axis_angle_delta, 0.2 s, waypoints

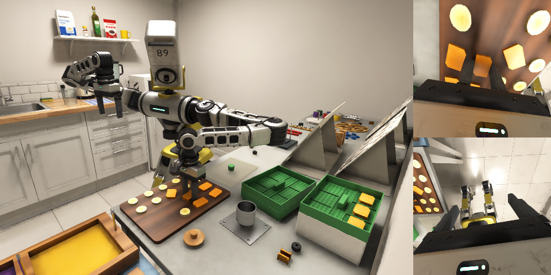R 281 -111 261, 0 0 -100, 0 -100 0, 110. L 286 301 26, 0 0 -100, -11 -99 0, 33. Base. Camera 809 716 486, -78 -51 -35, -55 83 0

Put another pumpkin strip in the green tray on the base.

right position: 0.0 0.0 0.0
left position: 0.0 0.0 0.5; gripper: 3.0
base: 0.0 0.0 0.0
